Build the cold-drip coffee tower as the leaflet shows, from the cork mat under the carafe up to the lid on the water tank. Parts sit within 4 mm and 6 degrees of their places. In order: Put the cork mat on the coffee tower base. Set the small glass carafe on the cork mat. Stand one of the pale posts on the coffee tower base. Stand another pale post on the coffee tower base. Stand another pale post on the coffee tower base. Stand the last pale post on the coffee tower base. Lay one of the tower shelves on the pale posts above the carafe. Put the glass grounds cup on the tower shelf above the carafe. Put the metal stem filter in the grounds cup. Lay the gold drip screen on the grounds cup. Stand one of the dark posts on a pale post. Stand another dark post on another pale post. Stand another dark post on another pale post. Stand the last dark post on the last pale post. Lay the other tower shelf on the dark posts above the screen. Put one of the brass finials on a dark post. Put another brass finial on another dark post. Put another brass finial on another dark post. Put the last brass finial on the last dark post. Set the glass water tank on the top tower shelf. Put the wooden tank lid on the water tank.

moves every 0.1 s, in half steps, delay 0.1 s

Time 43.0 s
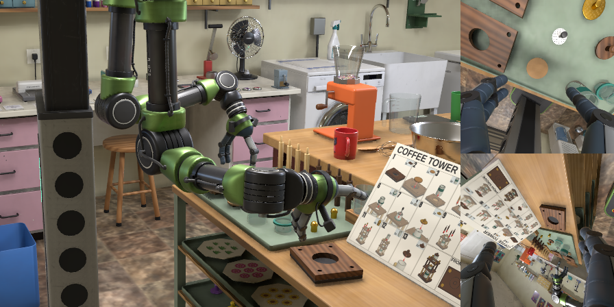C516 R553621570540562567416555499126t500425646i512574647m488574647e466596602 L512644735500600500571500430092t500555646i512446647m488446647e426595703

L498508500
hold
hold
hold
L498508500t500499500i500501500m500501500
L500518500t500496500i500504500m500504500
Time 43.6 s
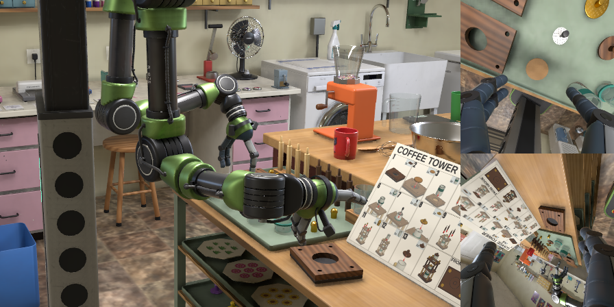C516 R553622570540562567416555499126t500425646i512574647m488574647e466600602 L512645735500600500571500430092t500555646i512446647m488446647e426599703

R498498500 L500540500
L500558500t500496500i500504500m500504500
L498576500t500501500i500499500m500499500
L494584497500500498500t500494500i500504500m500504500
L494578499t500498500i500502500m500502500
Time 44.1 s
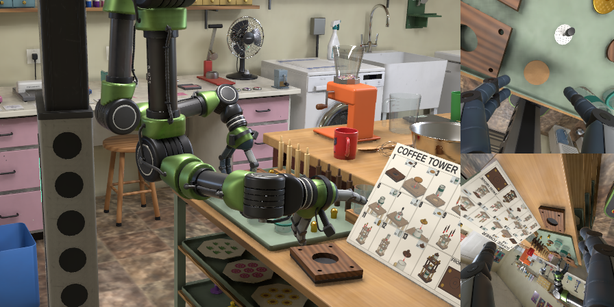C516 R553622570540562567416555499126t500425646i512574647m488574647e466600602 L512655735500600500571500430084t500551646i512450647m488450647e426599703

L496564501t500494500i500505500m500505500
L499548504t500501500i500499500m500499500
L499536504i500500499m500500499
L500528502
L500522502
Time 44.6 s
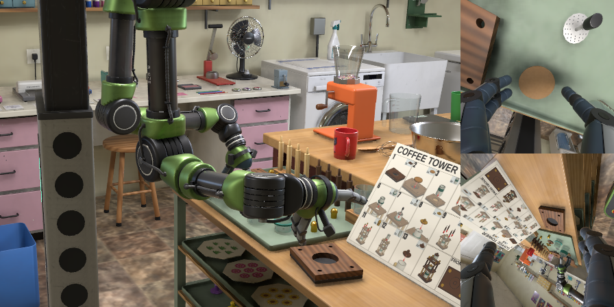C516 R553622570540562567416555499126t500425646i512574647m488574647e466600602 L512668735500600500571500430079t500548646i512452647m488452647e427599703

L498514500
L498508500
hold
hold
hold
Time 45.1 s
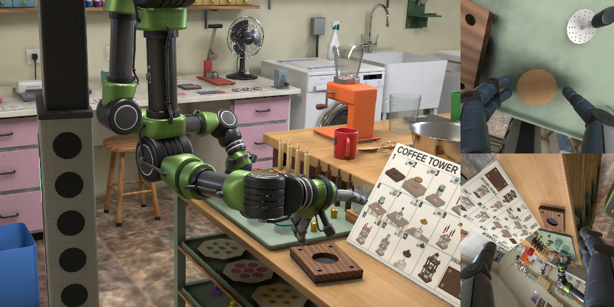C516 R553622570540562567416555499126t500425646i512574647m488574647e466600602 L512672735500600500571500430079t500549646i512453646m488453646e427599703

hold
Lt500497499i500505500m500505500
Lt500489499i500513500m500513500
Lt500489500
Lt500488500i500511500m500511500
Lt500497500i500502500m500502500
Lt500494499i500504500m500504500
